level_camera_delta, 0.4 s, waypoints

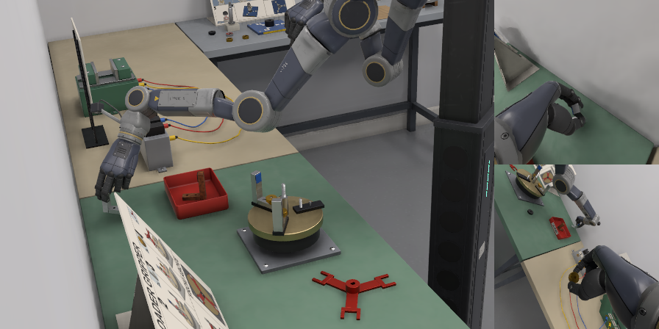R 99 550 1854, -28 96 8, -67 -14 -73, 10, tips 15 29 124, 15 63 126, 7 45 62, -10 43 56, -22 42 51. L -401 752 1431, -34 94 5, 16 1 99, 14, tips 15 -31 124, 24 -60 125, 7 -61 126, -10 -41 57, -22 -41 52. Base. Camera 1673, -3 44 90, 100 8 0

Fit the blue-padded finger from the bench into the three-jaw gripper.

R500500500500500500490t500510497i502491497m500500500r500499500l501499501 L529472522491527505486t502480492i498510496m499512495r500499499l500500499 B500500500
